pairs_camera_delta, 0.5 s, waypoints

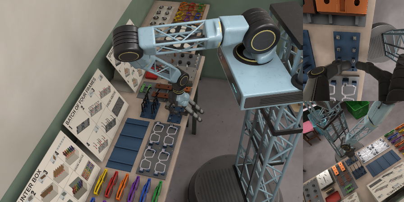R 156 73 1836, 7 70 71, 96 15 -25, 9, tips 0 -17 158, 30 125 157, 0 15 161, -30 125 157. Camera 1390, -7 -70 -71

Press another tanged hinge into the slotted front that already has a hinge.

position x=+2 y=+5 z=+6 rotation rx=-0.2 ry=+0.0 rz=+0.3 grip=-1 thumb thumb_x=+0 thumb_y=+0 thumb_z=+0 index index_x=+0 index_y=+0 index_z=+0 middle middle_x=+0 middle_y=-1 middle_z=+0 ring ring_x=+0 ring_y=+0 ring_z=+0
